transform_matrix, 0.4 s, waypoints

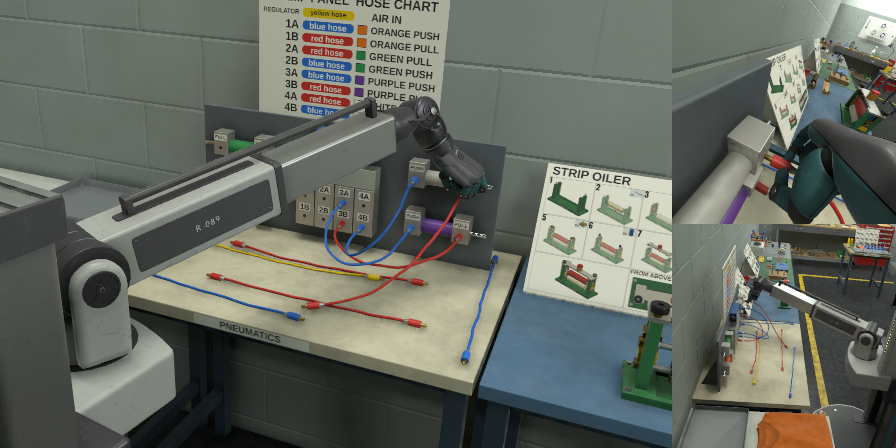R 845 -305 200, 34 14 -93, 17 -98 -9, 0, tips 18 36 104, 19 59 104, 7 32 69, -7 28 63, -17 31 56. Base. Camera -561 -793 719, 80 46 -38, 51 -86 4
matrix: 0.927 0.168 0.335 0.845 0.128 -0.982 0.138 -0.305 0.352 -0.085 -0.932 0.200; gripper: 0.000; thumb: 0.018 0.036 0.104; index: 0.019 0.059 0.104; middle: 0.007 0.032 0.069; ring: -0.007 0.028 0.063; little: -0.017 0.031 0.056
base: 0.000 0.000 0.000

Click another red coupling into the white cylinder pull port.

matrix: 0.927 0.169 0.335 0.852 0.128 -0.982 0.139 -0.302 0.352 -0.085 -0.932 0.200; thumb: 0.021 0.052 0.094; index: 0.023 0.042 0.091; middle: 0.007 0.033 0.069; ring: -0.008 0.029 0.062; little: -0.016 0.031 0.057
